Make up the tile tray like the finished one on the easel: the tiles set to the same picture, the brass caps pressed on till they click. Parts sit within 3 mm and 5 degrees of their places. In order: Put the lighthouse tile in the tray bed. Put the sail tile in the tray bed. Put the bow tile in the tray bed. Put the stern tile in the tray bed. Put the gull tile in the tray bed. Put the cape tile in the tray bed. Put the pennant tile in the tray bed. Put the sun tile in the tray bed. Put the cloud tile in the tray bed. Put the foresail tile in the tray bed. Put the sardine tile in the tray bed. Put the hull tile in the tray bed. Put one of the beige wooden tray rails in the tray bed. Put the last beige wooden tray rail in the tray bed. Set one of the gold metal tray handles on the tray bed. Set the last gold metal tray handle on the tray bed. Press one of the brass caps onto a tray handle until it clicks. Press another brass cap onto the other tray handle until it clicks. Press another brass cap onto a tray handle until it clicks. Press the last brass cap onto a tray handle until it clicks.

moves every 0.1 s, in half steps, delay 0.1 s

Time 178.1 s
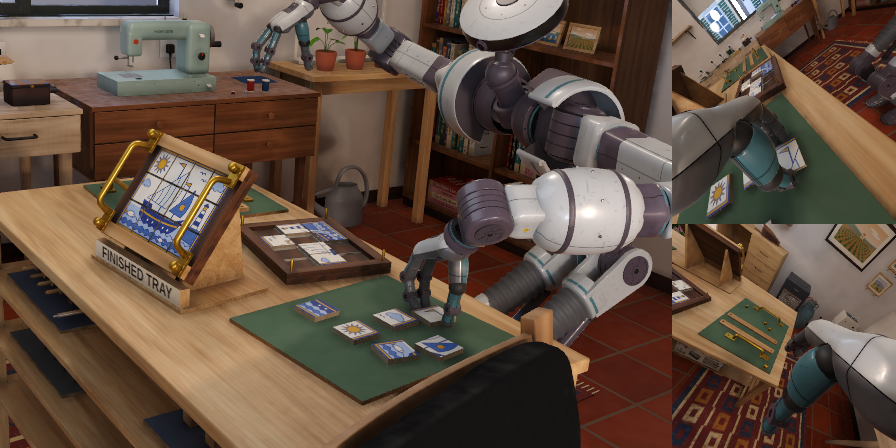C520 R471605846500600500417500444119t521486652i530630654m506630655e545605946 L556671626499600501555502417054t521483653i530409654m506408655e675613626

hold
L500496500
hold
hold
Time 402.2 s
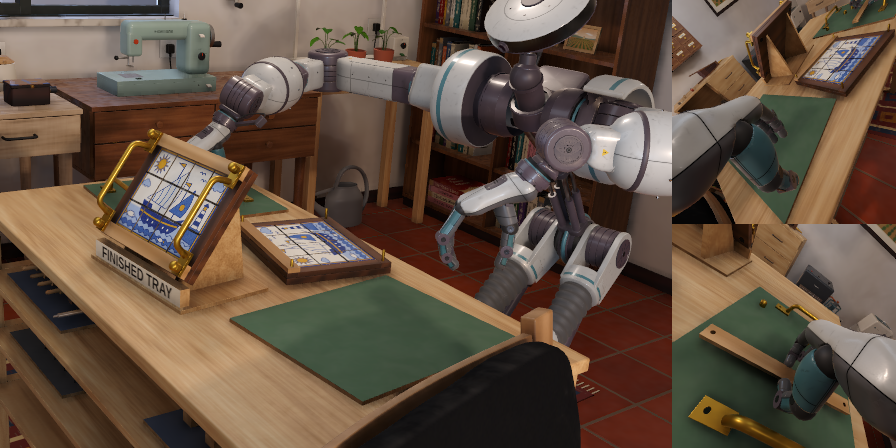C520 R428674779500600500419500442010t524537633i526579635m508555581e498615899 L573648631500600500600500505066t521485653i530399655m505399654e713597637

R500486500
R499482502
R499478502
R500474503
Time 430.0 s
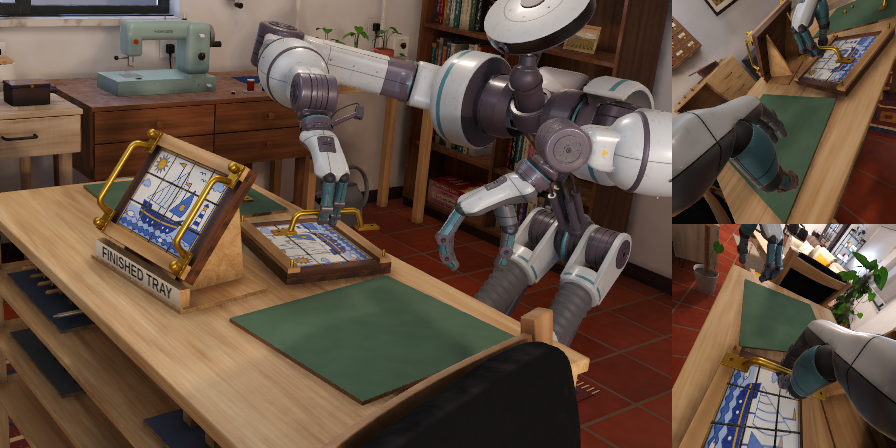C520 R507651681500600503525503403000t521552651i528565654m506562652e468589813 L573648630500600500600500505066t521485653i530399655m505399654e713597637

R519500462499492502500
R517500468500494500500e503502465
R516502474e501508474
R512506484498498499500 Le500498500
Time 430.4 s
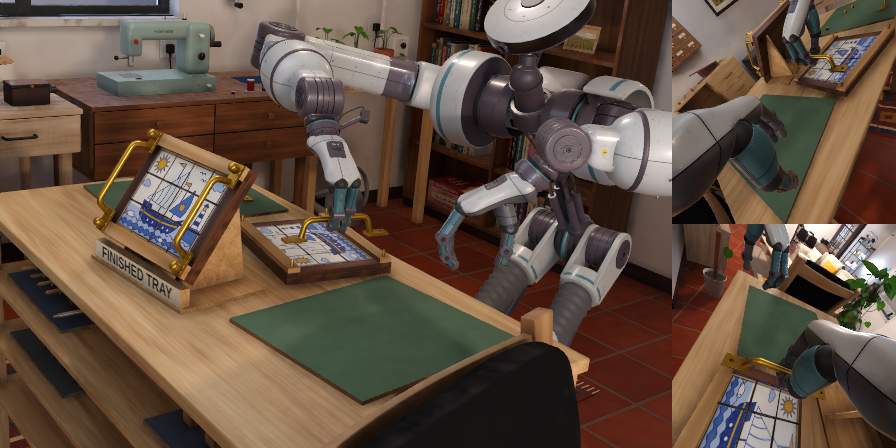C520 R512651672500600503531503405000t521552651i528565654m506562652e468590802 L573648631500600500600500505066t521485653i530399655m505399654e713597637

R504510491e500508490
R501510496
R502520501
R498508499499500502500
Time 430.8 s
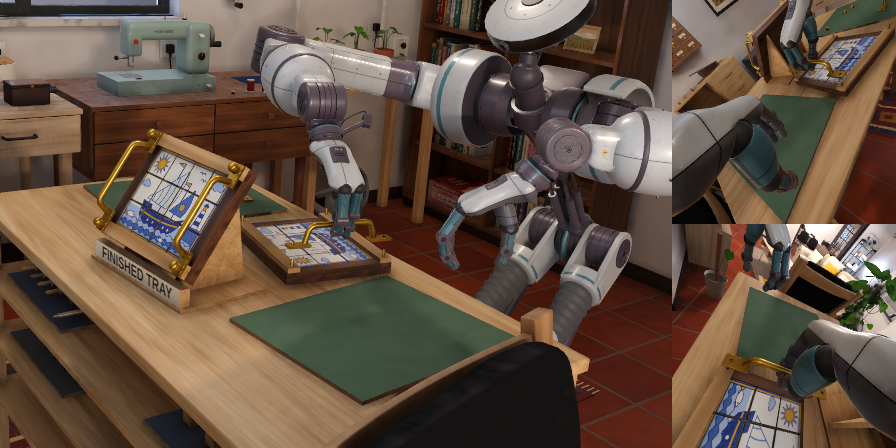C520 R513654670500600503532503405000t521552651i528565654m506562652e468591800 L573649631500600500600500505066t521485653i530399655m505399654e713597637

R499506502
hold
hold
R500500500
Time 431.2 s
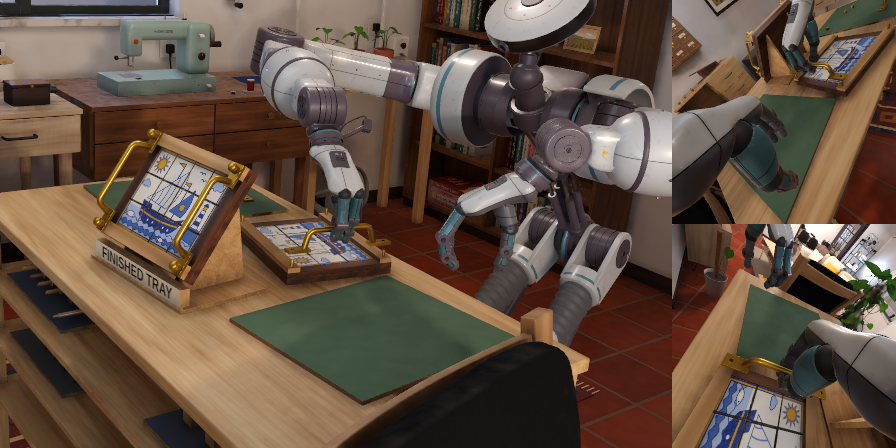C520 R513655670499600502532503405000t520552651i528565654m506562652e468591801 L573648631500600500600500505066t521485653i530399655m505399654e713597637

hold
hold
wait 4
R501500498501502498500
R501502498501504498500
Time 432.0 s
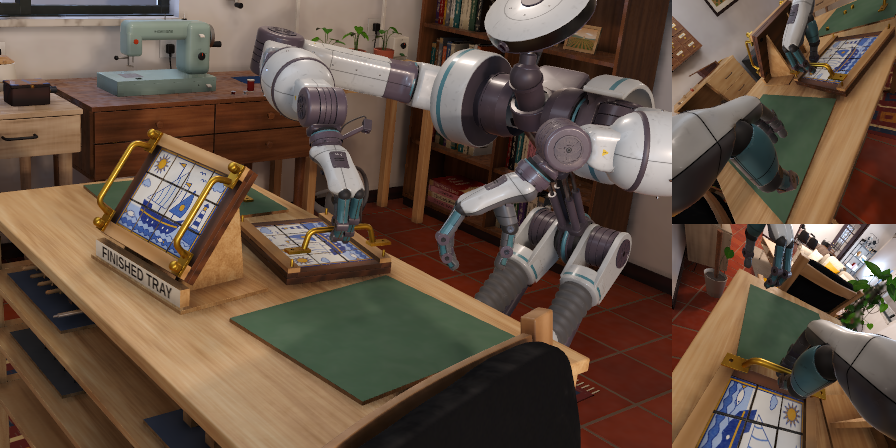C520 R513655670500600503532503405000t520552651i528565654m506562652e468591800 L573648631500600500600500505066t521485653i530399655m505399654e713597637

R501504498
R500504500
R500504500
R500504500
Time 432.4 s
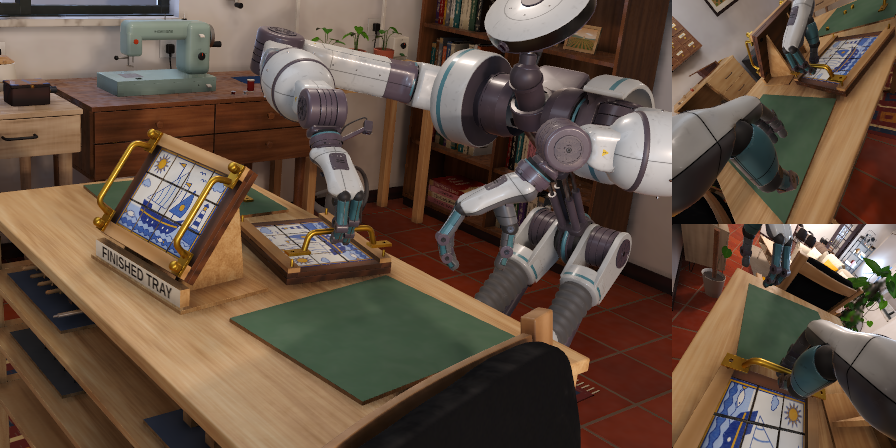C520 R513656670500600503530503405000t520552651i528565654m506562652e468591800 L573648631500600500600500505066t521485653i530399655m505399654e713597637

R500504500
R500504500
R500504500
R500504500
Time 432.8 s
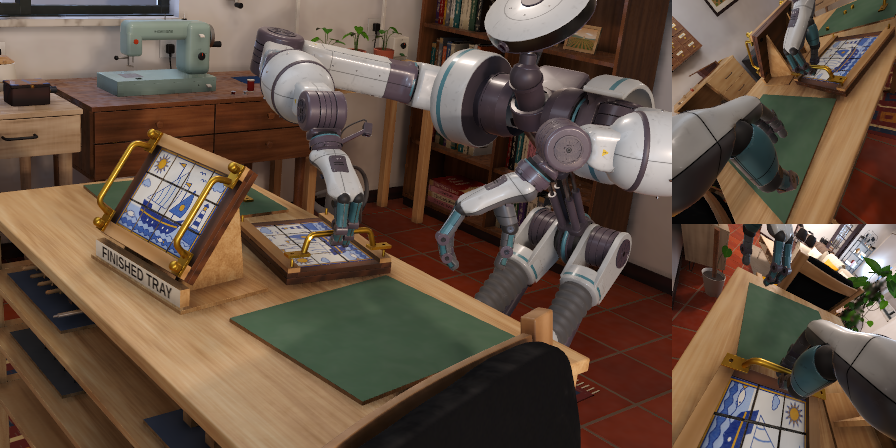C520 R513658670500600503530503405000t520552651i528565654m506562652e468592800 L573648631500600500600500505066t521485653i530399655m505399654e713597637

hold
R502502501
R502504501
R500504500
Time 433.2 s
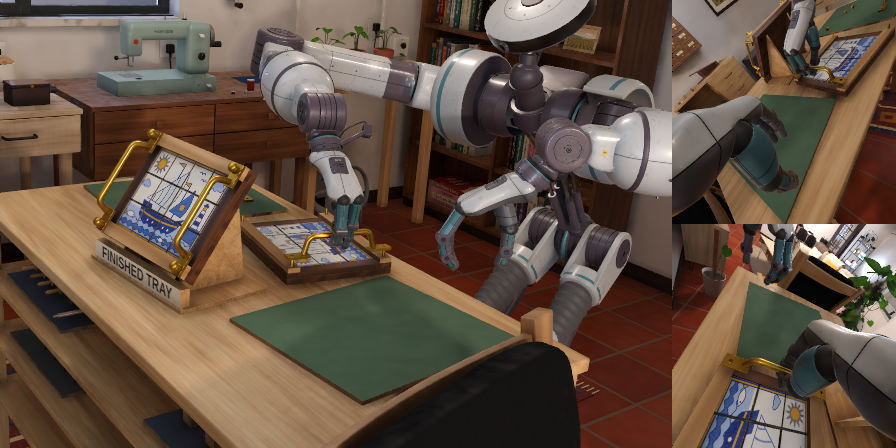C520 R513658670500600503530503405000t520552651i528565654m506562652e468592800 L573648631500600500600500505066t521485653i530399655m505399654e713597637

R500504500
R501502498
hold
R500500500
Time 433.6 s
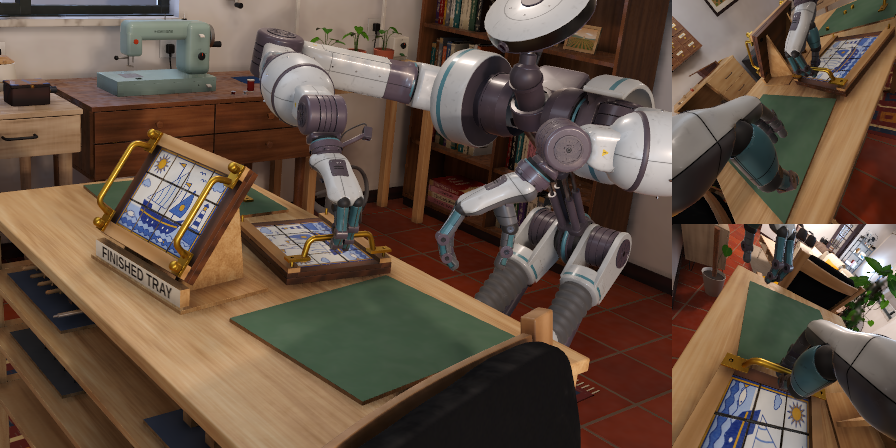C520 R513659670500600503530503405000t521552651i528565654m506562652e468592800 L573648631500600500600500505066t521485653i530399655m505399654e713597637

hold
hold
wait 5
R500500500501500498500
R500502500503500500500
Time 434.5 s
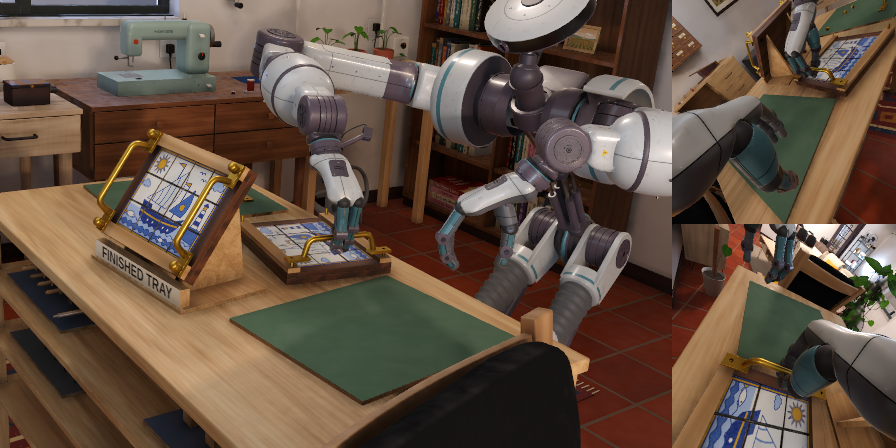C520 R513660670500600503530503405000t520552651i528565654m506562652e468592800 L573648631500600500600500505066t521485653i530399655m505399654e713597637

hold
R501502498
R500506500
R500506500
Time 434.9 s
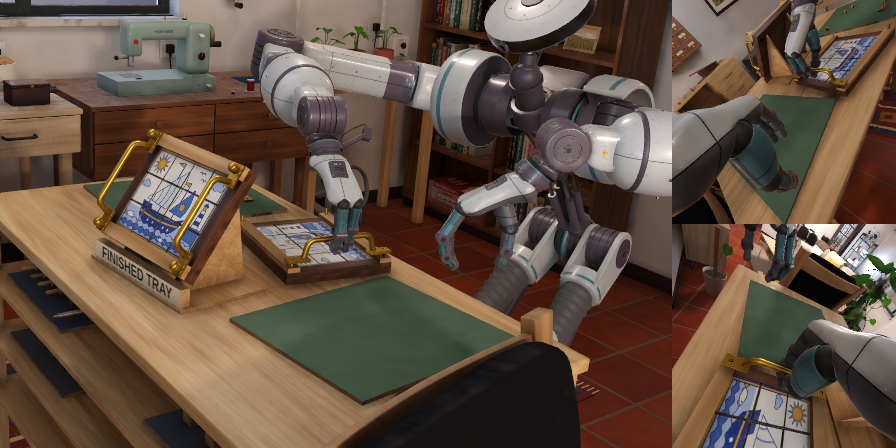C520 R513660670501600504530504405000t521552651i528565654m506562652e468592799 L573648631500600500600500505066t521485653i530399655m505399654e713597637

R500506500
R500504500
R502504501
R502502501
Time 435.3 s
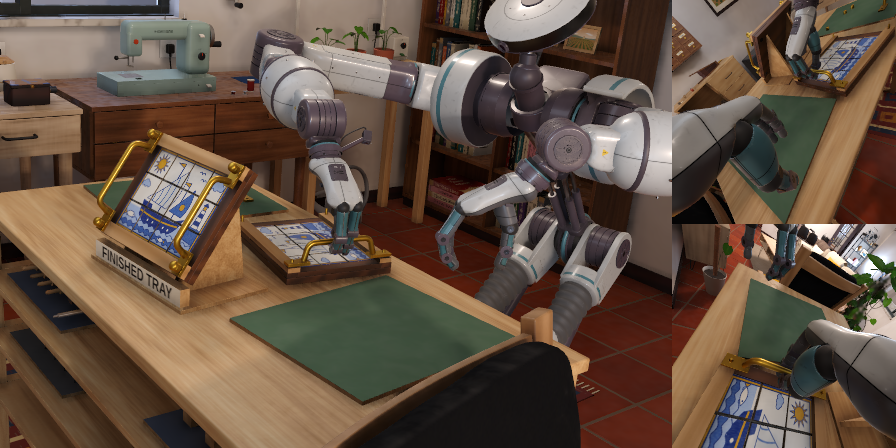C520 R513662670501600504530504405000t520552651i528565654m506562652e468593799 L573648631500600500600500505066t521485653i530399655m505399654e713597637

R500502500
hold
R500500500
hold
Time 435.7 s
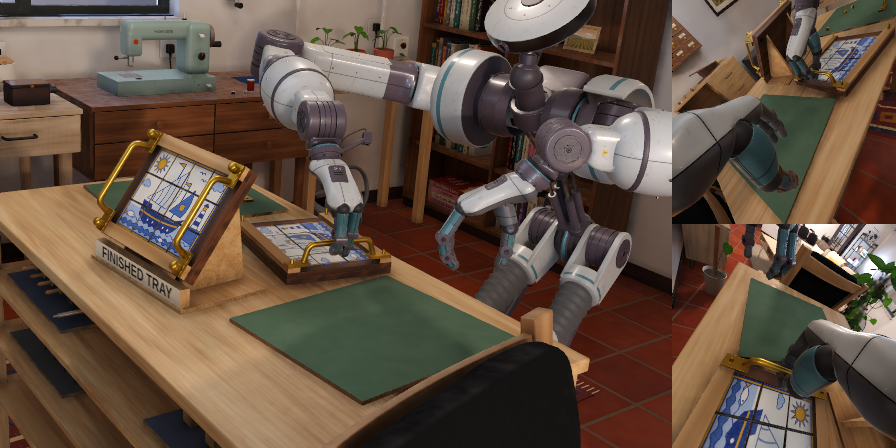C520 R513662670500600504530504405000t520552651i528565654m506562652e468593799 L573648631500600500600500505066t521485653i530399655m505399654e713597637

hold
Rt502509497i500492497m500498499
R500500500t500499500i500499500m500499500
Ri500501500m500501500
hold
Rt500500499i500501500m500502500
Rt500499500m500502500
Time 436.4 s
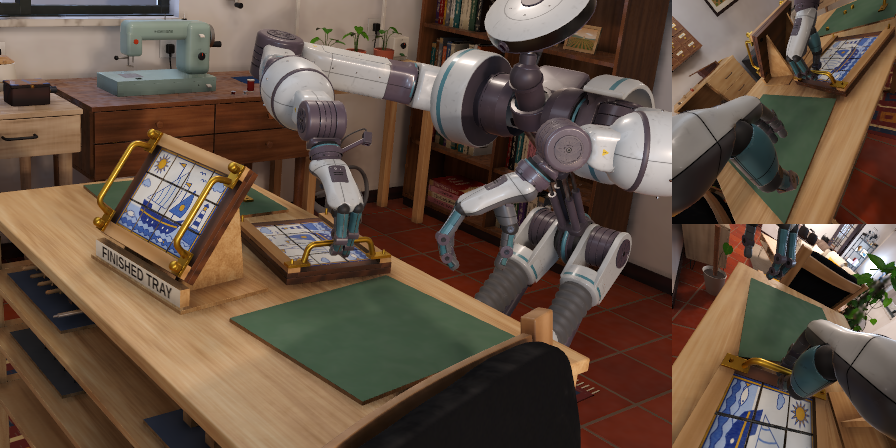C520 R513662670500600504530504405000t520551651i529567655m506563652e468593799 L573648631500600500600500505066t521485653i530399655m505399654e713597637

Rt500495500i500504499m500506500
Rt501490501i500509499m500511501
Rt501486502i501513501m500514502
Rt501485502i501514501m500514502
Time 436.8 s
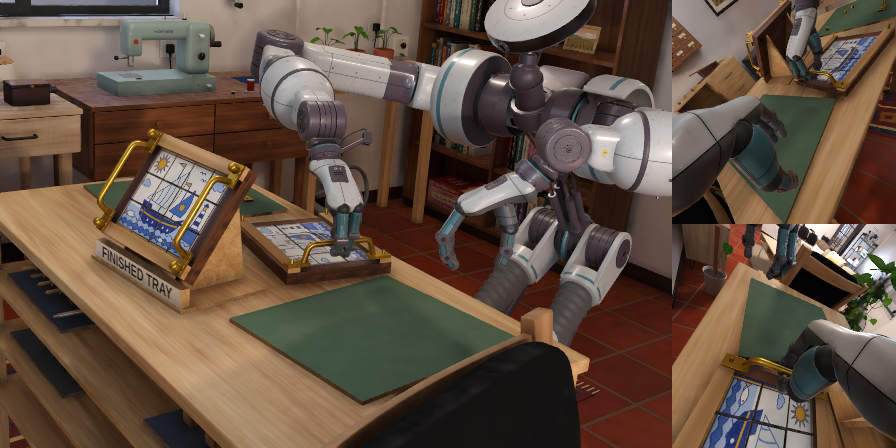C520 R513662670500600504530504405009t521543652i529573654m506572653e468593799 L573648631500600500600500505066t521485653i530399655m505399654e713597637

Rt500488501i501510501m500511501
Rt500494500
hold
Ri500501500
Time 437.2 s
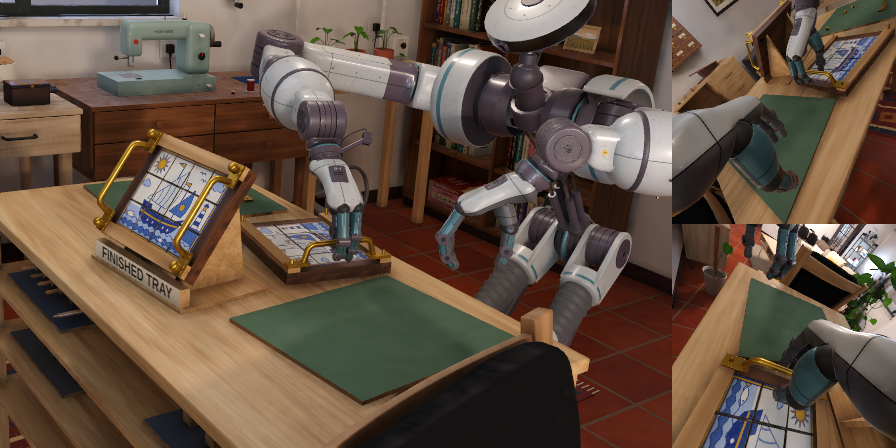C520 R513662670500600504530504405035t521530653i530585655m506586654e468593799 L573648631500600500600500505066t521485653i530399655m505399654e713597637

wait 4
R500498500
R500494500
R500486500
R500480500
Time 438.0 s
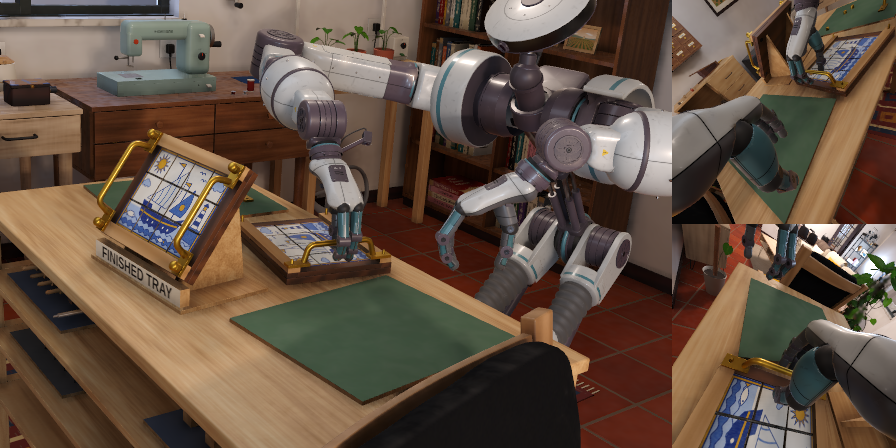C520 R513662670500600504530504405035t521530653i530586655m506586654e468593799 L573648631500600500600500505066t521485653i530399655m505399654e713597637

R500476500
R501472498e500494503
R500464500e502490501
R499460502e502486504
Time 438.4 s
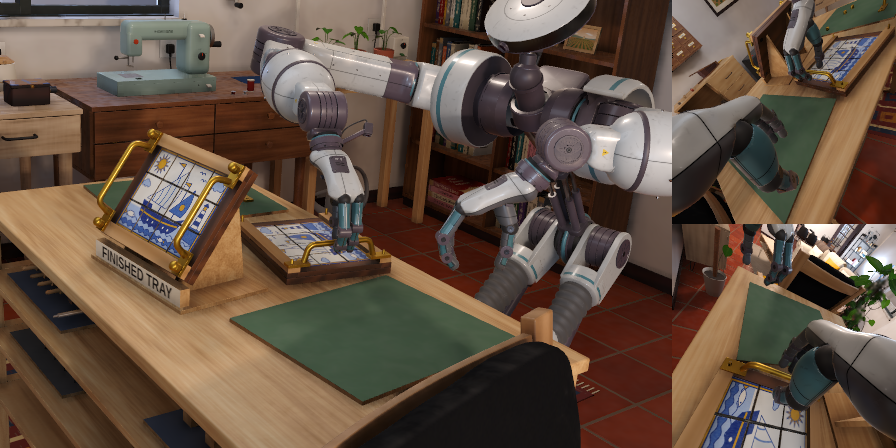C520 R513656670501600504530504405035t521530653i530586655m506586654e469591800 L573649631500600500600500505066t521485653i530399655m505399654e713597637

R497460508e501484508
R494476515500502500500e500492517 Le500500500
R486484524500504500500e497494532
R479498537501508498500e496502541
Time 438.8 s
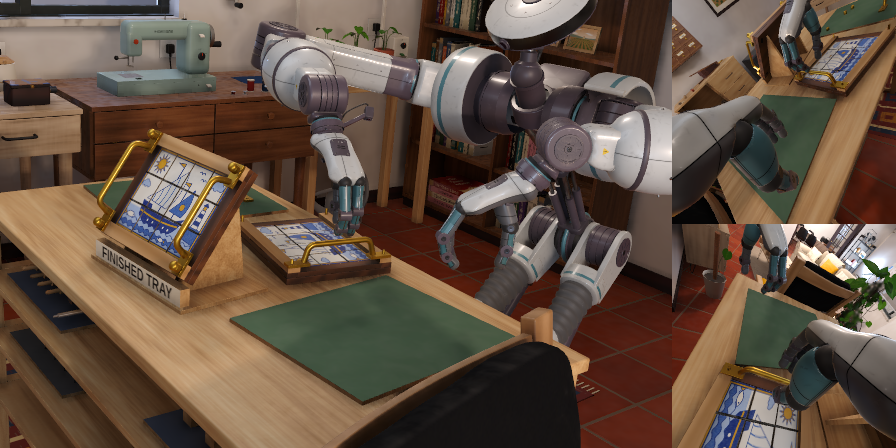C520 R513649671500600504530503405036t521530653i530586655m506586654e469588802 L573648630499600500600501505066t521485653i530399655m505399654e713596637

R473492542500512500500e495496555
R472502554500516500500e496500561
R466502562500520500500e497500574 Le500506500
R461500570500524500500e500504583
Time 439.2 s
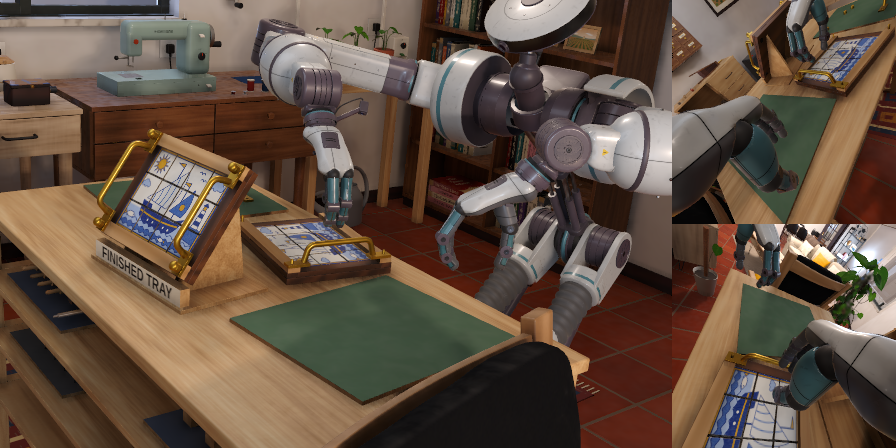C520 R507648680501600504522503402036t521530653i530586655m506586654e468588813 L573648631500600500600500505066t521485653i530399655m505399654e713596637

R455500578500528500500e503508593
R450498585500530500500e507510601
R450500592500532500500
R450502595500532500500
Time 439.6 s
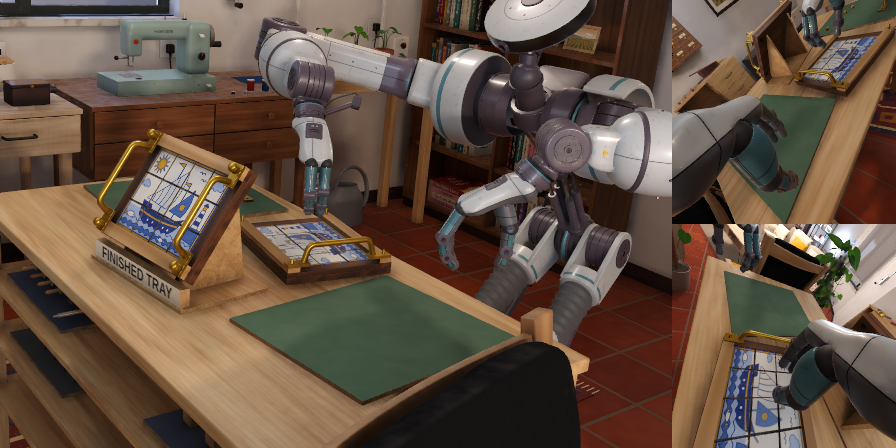C520 R496649699502600503499503400036t521530653i530586655m506586654e469590838 L573648631500600500600500505066t521485653i530399655m505399654e713597637

R450500592500532503500
R450500592502532501500e524528598
R450500592502532501500
R450500592502532501500
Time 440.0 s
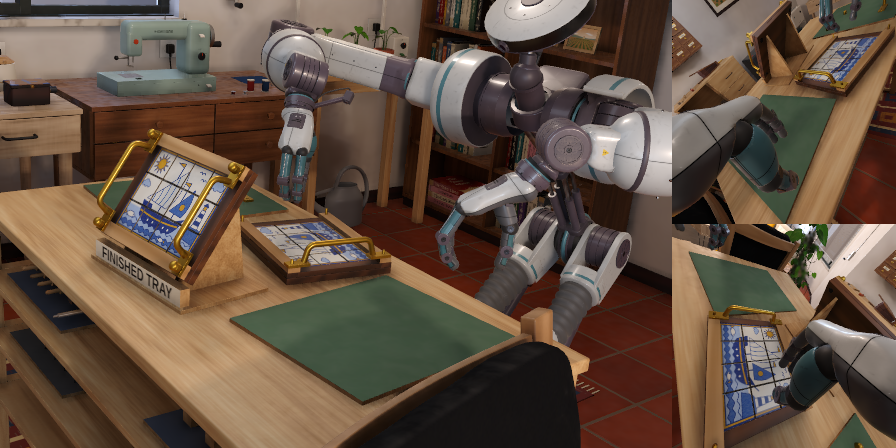C520 R487648717502600501478502403036t521530653i530586655m506586654e473594855 L573648631500600500600500505066t521485653i530399655m505399654e713597637

R451498590502532501500
R451498590502532501500
R449500589502532501500
R449500589500532503500
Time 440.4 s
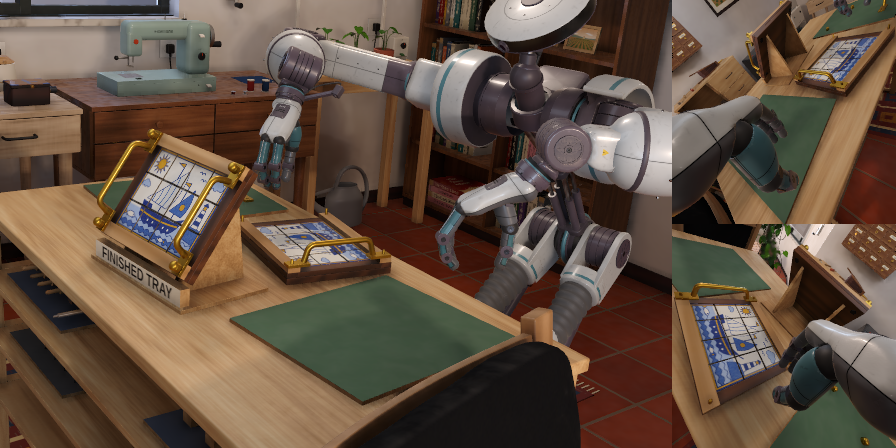C520 R475648739502600501452501412036t521530653i530586655m506586654e483602879 L573648631500600500600500505066t521485653i530399655m505399654e713597637

R448500591500532503500
R449502594502532501500
R449500594502532501500
R448500591502532501500
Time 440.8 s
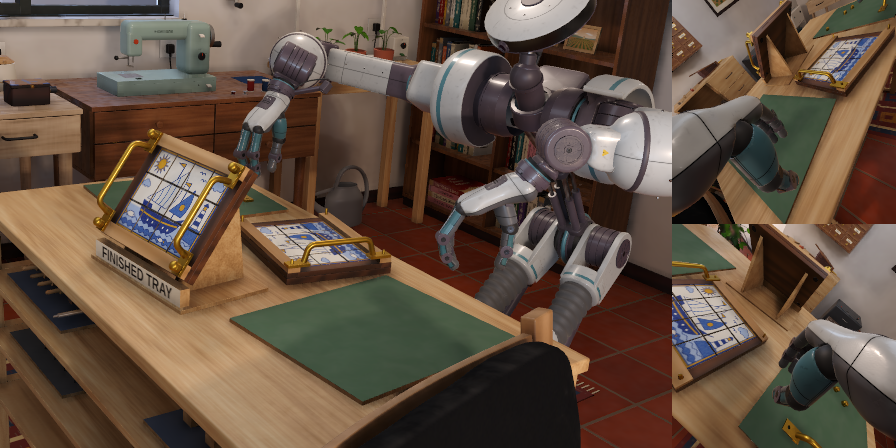C520 R465649756501600500435500424036t521530653i530586655m506586654e491609891 L573648631500600500600500505066t521485653i530399655m505399654e713597637

R451500588502532501500
R452500586502532501500e542526544
R454500583502530501500e540520538
R459500576503526502500
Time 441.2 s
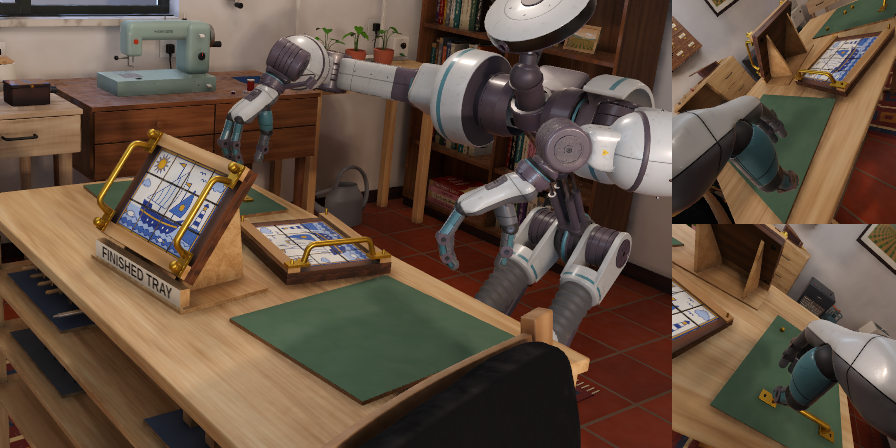C520 R454649777501600499417500444036t521530653i530586655m506586654e503618904 L573648631500600500600500505066t521485653i530399655m505399654e713597637

R465502563503520502500
R468506553502516501500
R474518543502510501500
R481526533
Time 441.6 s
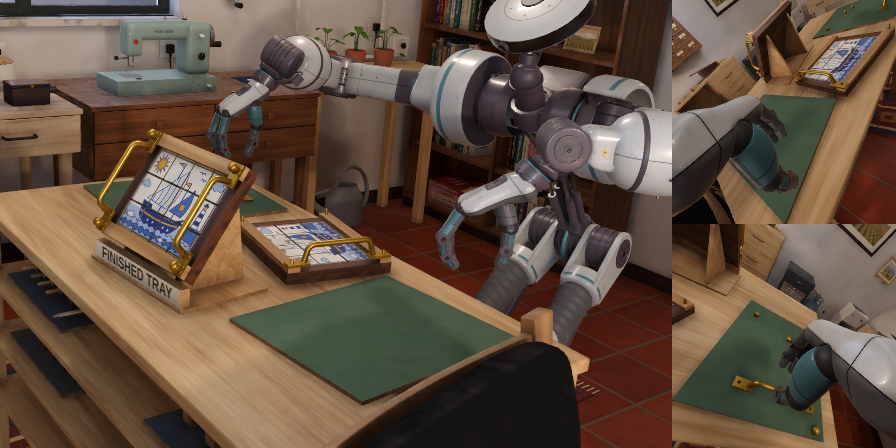C520 R447649789500600499410500456036t521530653i530586655m506586654e508621908 L573648631500600500600500505066t521485653i530399655m505399654e713597637

R488534524502502501500
R491540516
R496542509500500500500e513500509
R499540504
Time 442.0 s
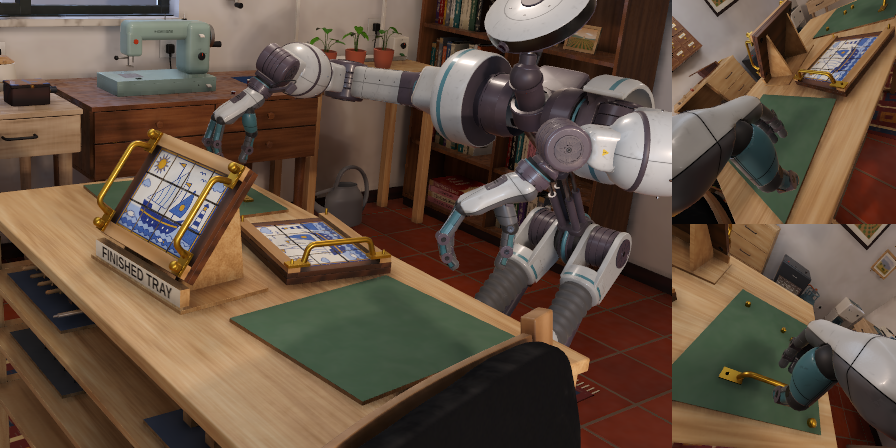C520 R444656795500600500409500458036t521530653i530586655m506586654e512624911 L573648631500600500600500505066t521485653i530399655m505399654e713597637

R502534501
R500530500
R498526499
R500524500
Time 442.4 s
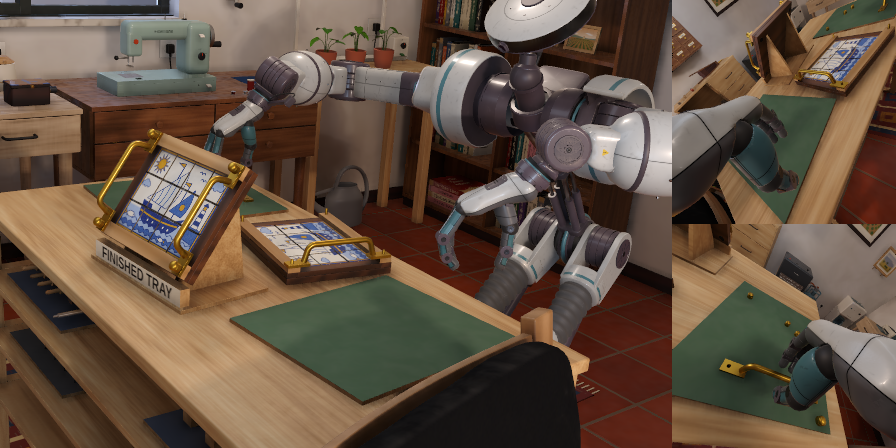C520 R444665796500600500409500458036t521530653i530586655m506586654e514624912 L573648631500600500600500505066t521485653i530399655m505399654e713597637

R500518500
R500514500
R500510500
R500508500
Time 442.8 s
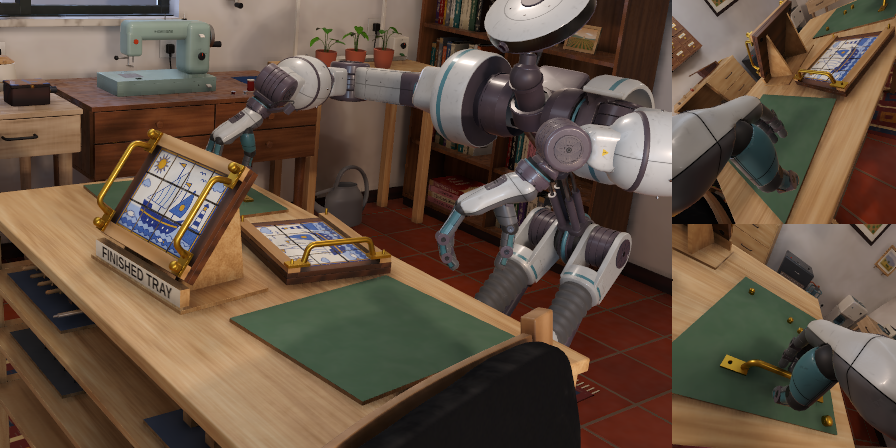C520 R444668796500600500409500458036t521530653i530586655m506586654e514624913 L573648631500600500600500505066t521485653i530399655m505399654e713597637

hold
hold
hold
Rt500503500i500495500m500497500
Rt500505500i500494500m500495500
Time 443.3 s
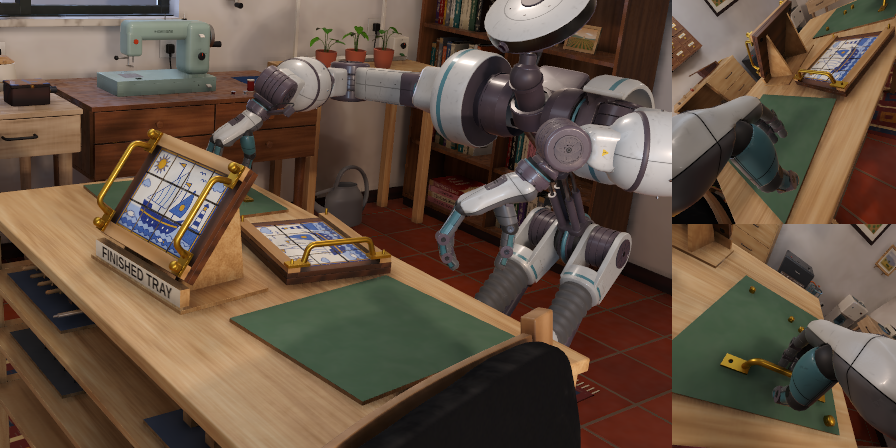C520 R444669796500600500409500458035t521530653i530586655m506586654e514624913 L573648631500600500600500505066t521485653i530399655m505399654e713597637

Ri500494500m500495500
Rt500504500i500493499m500495500
Rt500503500i500494499m500495500
Rt500503500i500494500m500495500
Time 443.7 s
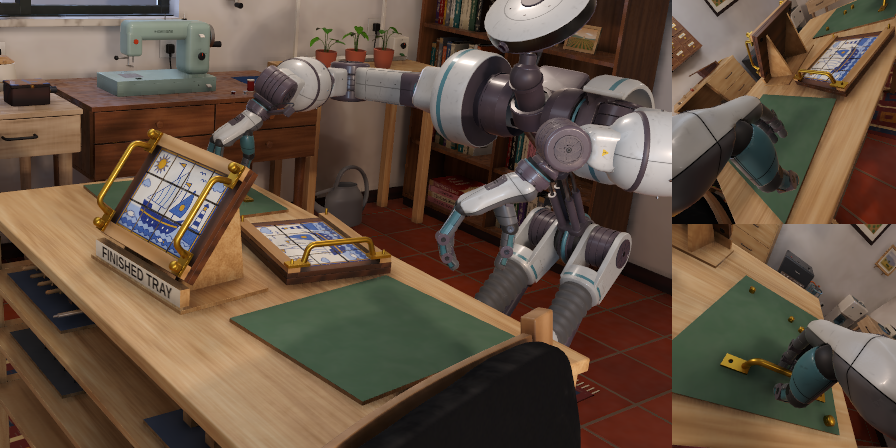C520 R444669796500600500409500458021t521536653i530576654m506578654e514624913 L573648631500600500600500505066t521485653i530399655m505399654e713597637

Rt500503500m500495500
Rt500504500i500496500m500495500
Rt500504500i500494500m500495500
Rt500504500m500495500
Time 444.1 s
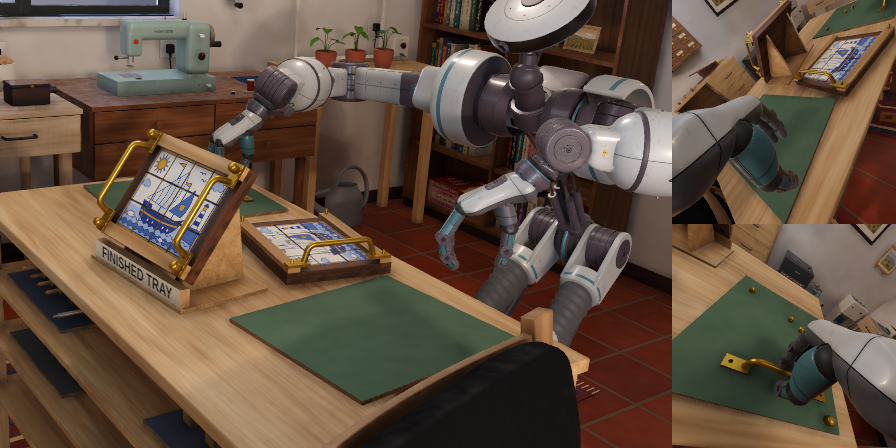C520 R444669796500600500409500458012t522540653i530571655m506573655e514624913 L573648631500600500600500505066t521485653i530399655m505399654e713597637

Rt500504500i500494500m500495500
Rt500504500m500495500
Rt500504500m500496500
Rt500504500
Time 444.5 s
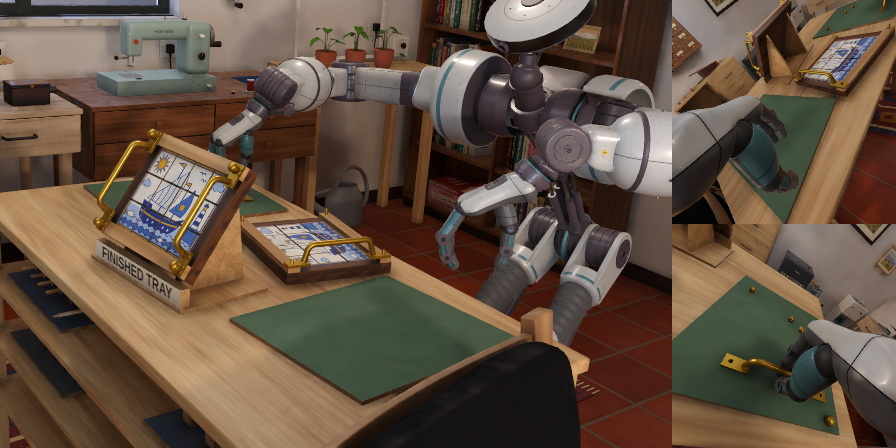C520 R444669796500600500409500458000t522545653i530565655m506566655e514624913 L573648631500600500600500505066t521485653i530399655m505399654e713597637

Rt500504500
Rt500504500
Rt500501500i500498500
Rt500508497i500493497m500497498
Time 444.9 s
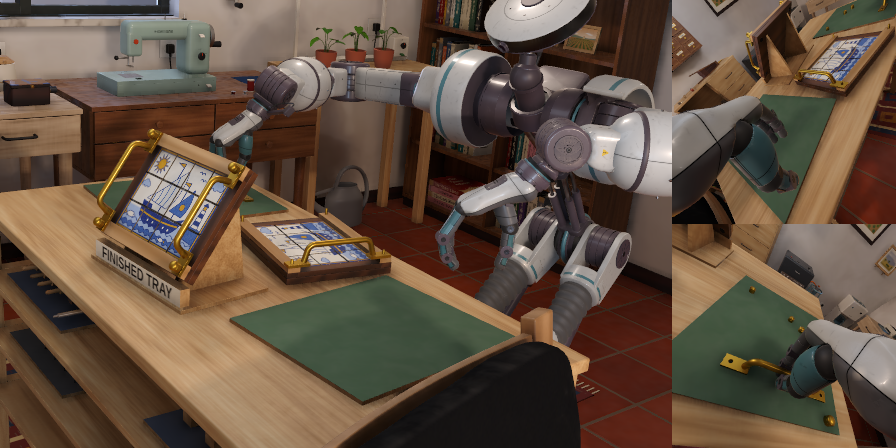C520 R444669796500600500409500458000t522548653i530566655m506565655e514624913 L573648631500600500600500505066t521485653i530399655m505399654e713597637

Rt501516494i499487495m500494497
Rt502522491i499484493m500493496
R499496502
R499494502
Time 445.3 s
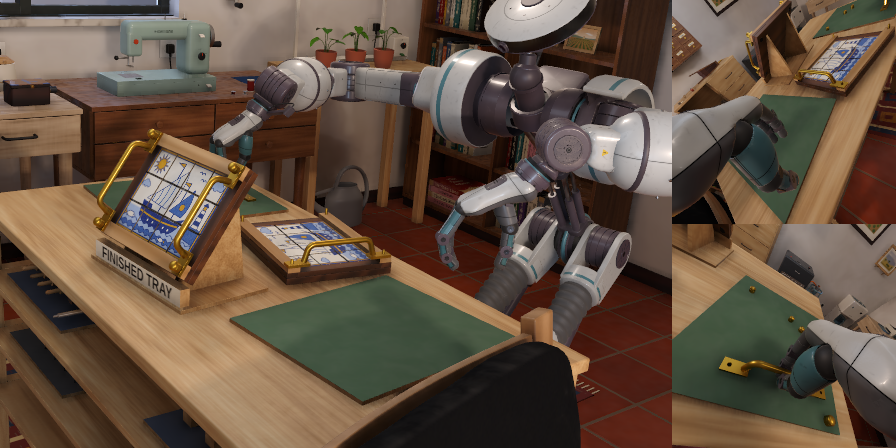C520 R444669796500600500409500458000t521551652i529563655m506561652e514624913 L573648631500600500600500505066t521485653i530399655m505399654e713597637

R500492500
R500490500
R500486500
R500484500
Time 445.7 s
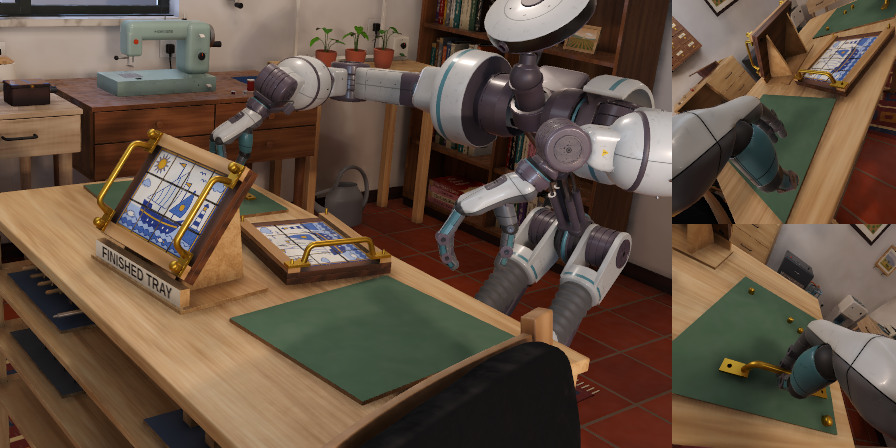C520 R444667796500600500409500458000t521551652i529563655m506561652e514624913 L573648631500600500600500505066t521485653i530399655m505399654e713597637

R500482500
R500484500
R500486500
R500490500
